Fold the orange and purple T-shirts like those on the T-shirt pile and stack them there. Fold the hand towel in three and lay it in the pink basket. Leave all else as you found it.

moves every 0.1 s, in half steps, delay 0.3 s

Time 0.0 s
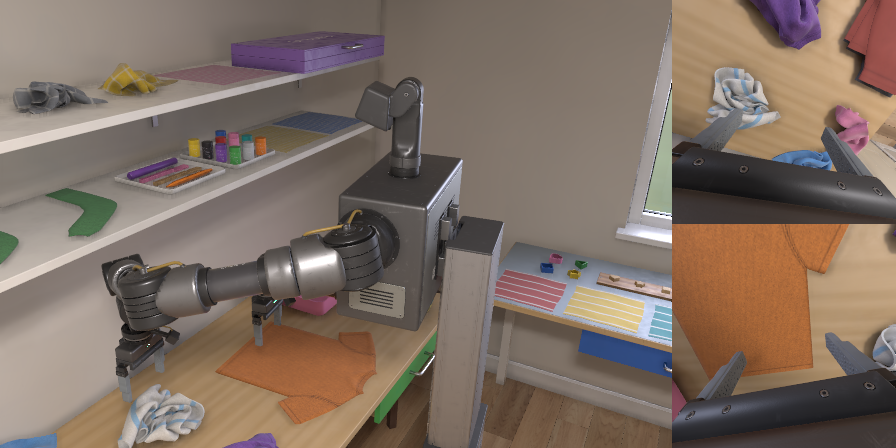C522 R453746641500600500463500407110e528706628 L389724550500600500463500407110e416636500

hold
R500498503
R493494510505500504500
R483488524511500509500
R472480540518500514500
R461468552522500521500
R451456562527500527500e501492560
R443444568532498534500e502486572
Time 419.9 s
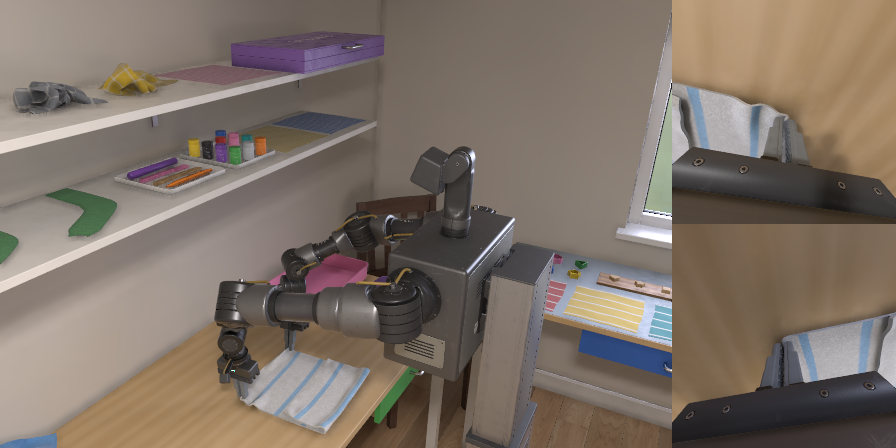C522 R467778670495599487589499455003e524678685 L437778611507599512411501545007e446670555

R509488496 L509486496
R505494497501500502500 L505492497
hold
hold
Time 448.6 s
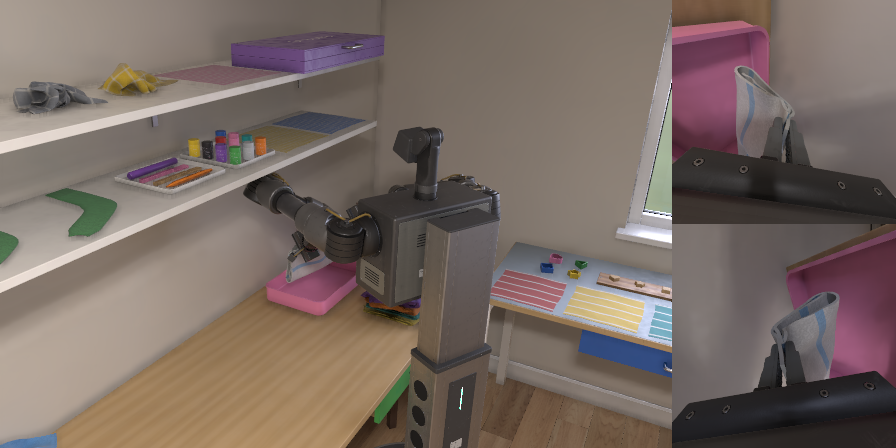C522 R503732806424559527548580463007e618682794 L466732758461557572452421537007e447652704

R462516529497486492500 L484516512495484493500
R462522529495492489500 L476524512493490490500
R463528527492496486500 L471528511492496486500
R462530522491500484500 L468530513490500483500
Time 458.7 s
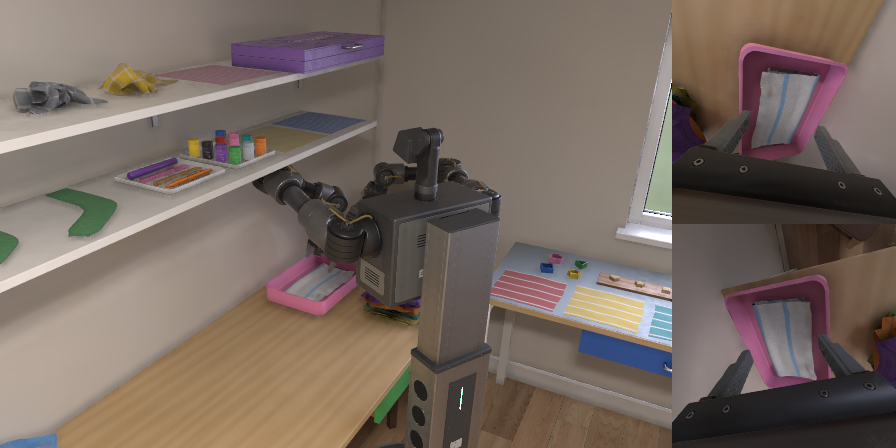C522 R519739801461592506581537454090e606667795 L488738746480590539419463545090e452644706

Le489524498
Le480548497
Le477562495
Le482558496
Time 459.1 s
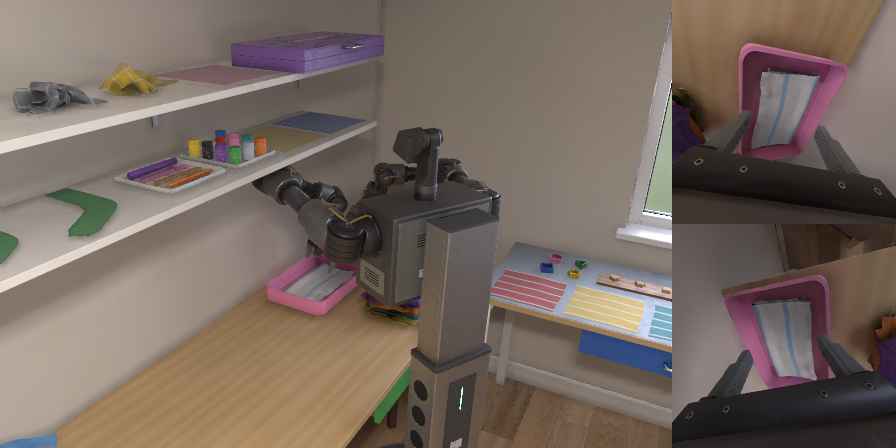C522 R519739800461592506581537454090e606667795 L488738746480590539419463546090e451646706

hold
hold
hold
hold
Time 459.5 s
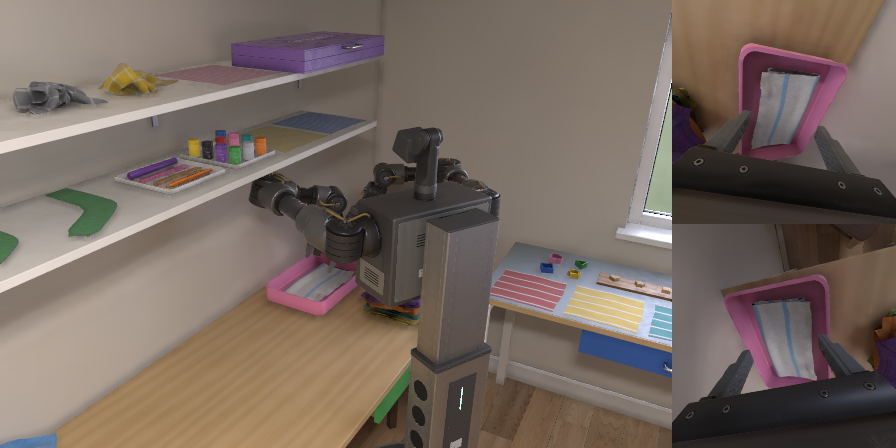C522 R519739801461592506581537454090e606667795 L488739746481590538419463546090e447656705

hold
B498500502
B491500509
B479500520
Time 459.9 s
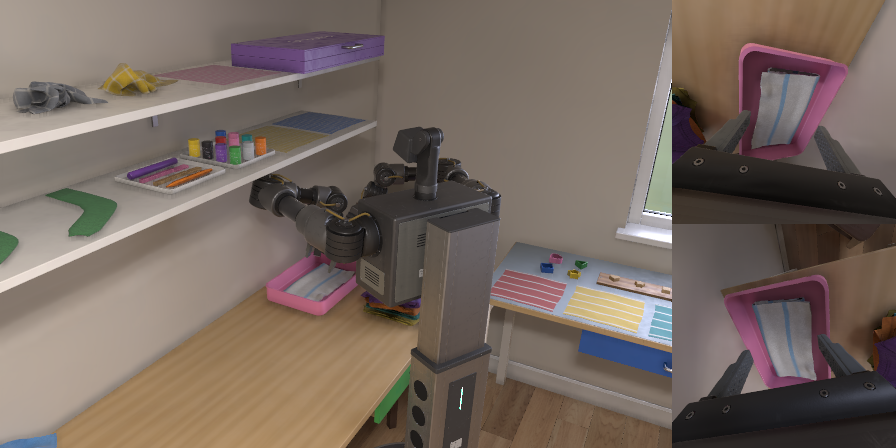C522 R519739800461592506581537454090e606667795 L488739746480590539419463546090e447656705

R500496493 B466499531
R500492490 B456498541
B447498549
R499496496 L501498494 B440497554
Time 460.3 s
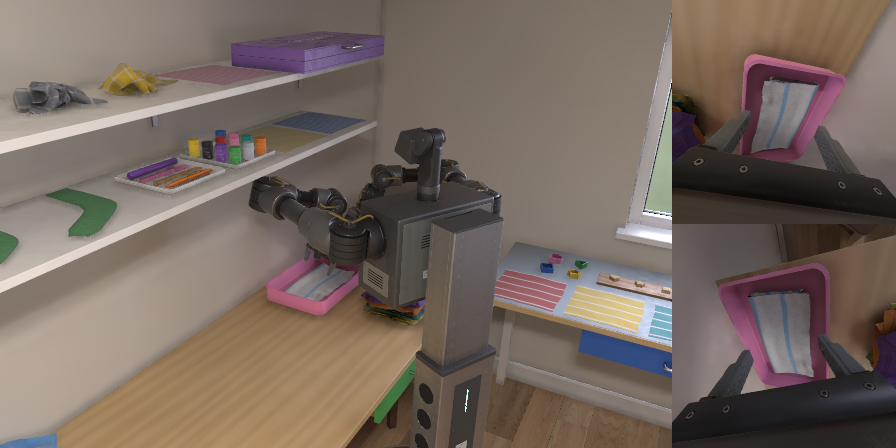C522 R515740791461592503583537458090e602667789 L487739735478590537417463541090e449656691

B436497559
L502498499 B435497561
B436497560
B439497558
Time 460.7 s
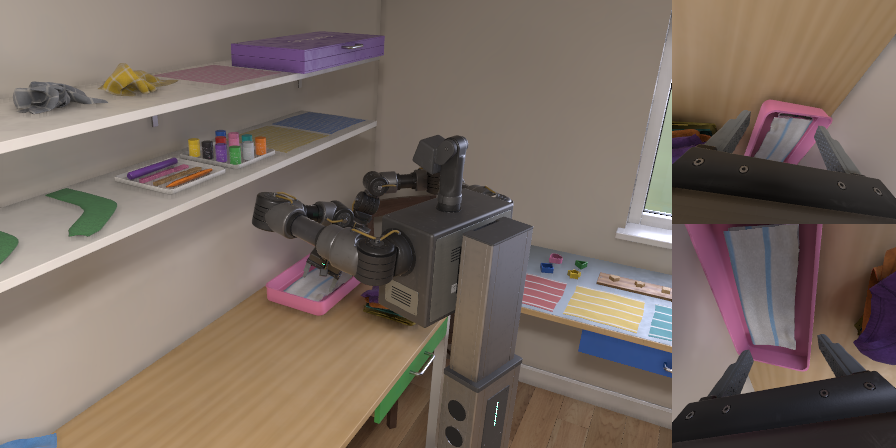C522 R507739760461592497589537472090e594667773 L489739700473590533411463527090e459656651

B446497551
B455498541
B467499530
R499504508 B479499518
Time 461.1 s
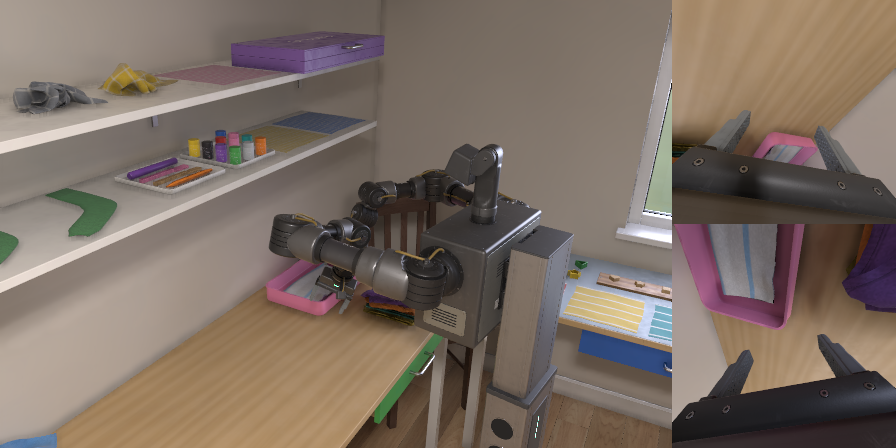C522 R506738726462592491592537488090e588667754 L498738664467590529408463511090e476656611

L497504507 B491500509
R499504506
L498502504
hold
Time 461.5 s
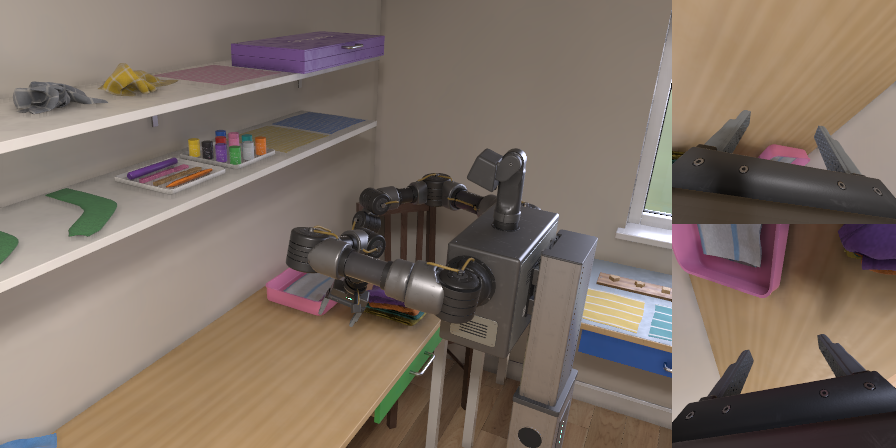C522 R507738714462592489593537493090e588667747 L503738651465590527407463506090e484656597

hold
hold
hold
hold
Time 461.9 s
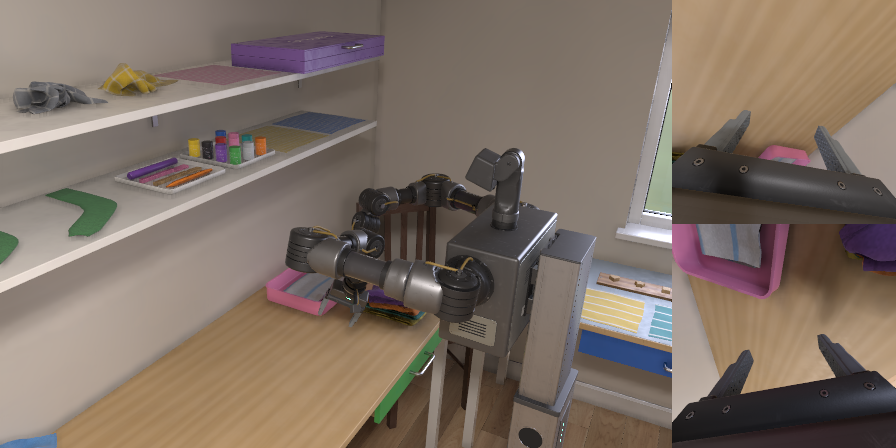C522 R507739714462592489593537493090e588667747 L503739652466590526407463506090e484656598

hold
R500500500
hold
hold
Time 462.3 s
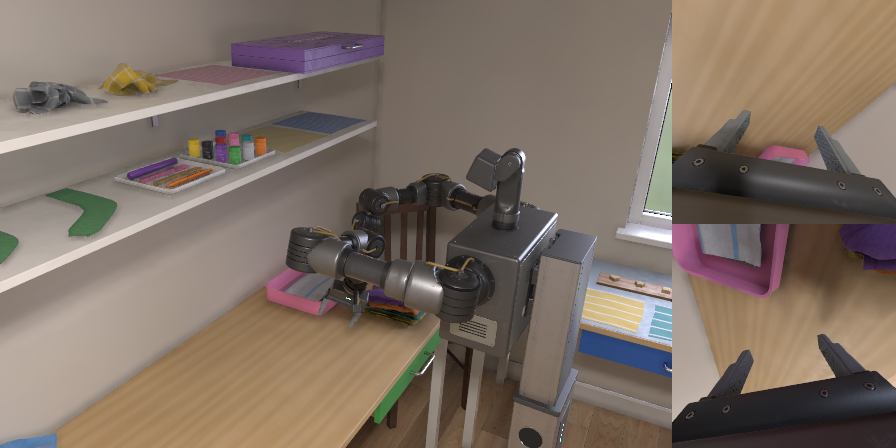C522 R507739714463592489593537493090e588667747 L502739652466590526407463506090e484656597

hold
hold
hold
hold
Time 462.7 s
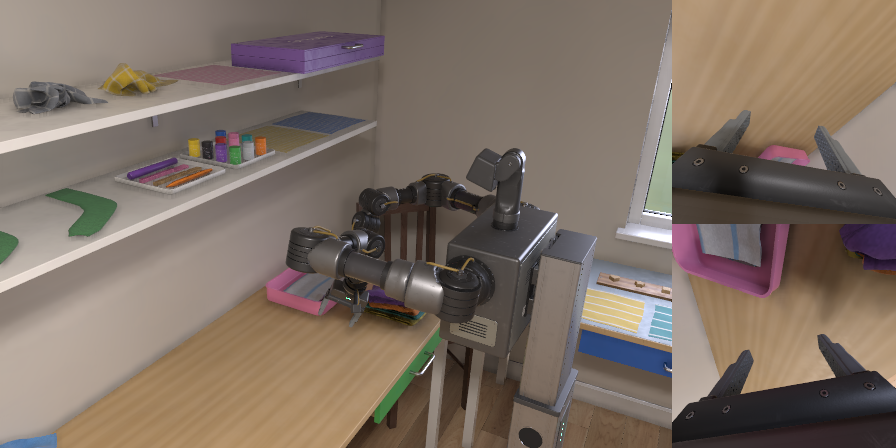C522 R507739714463592489593537493090e588667747 L503738652466590526407463506090e484656597

hold
hold
hold
hold
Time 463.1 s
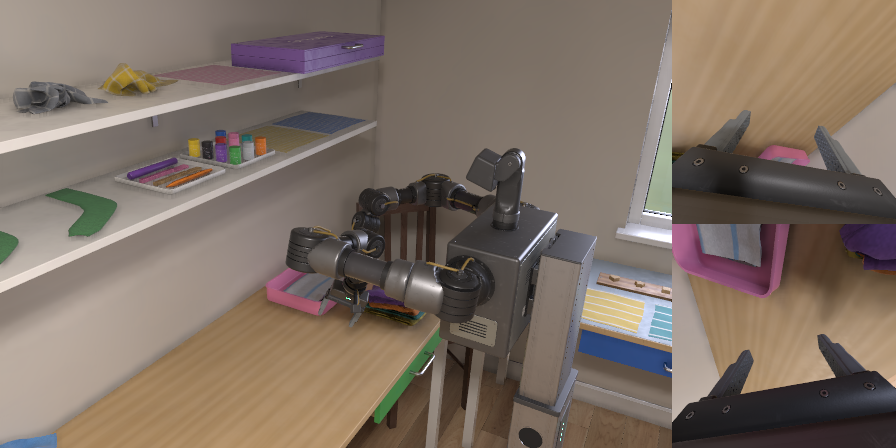C522 R507739714463592489593537493090e588667747 L503738652466590526407463506090e484656597

hold
hold
hold
hold
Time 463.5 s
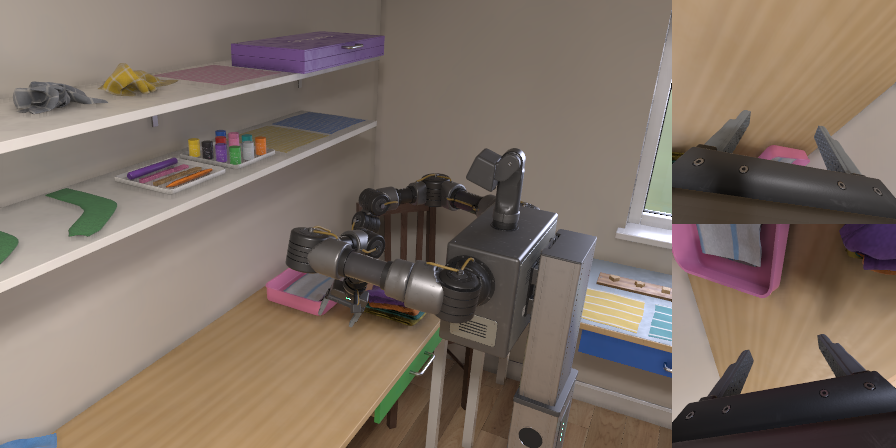C522 R507739714463592489593537493090e588667747 L503738652466590526407463506090e484656597

done
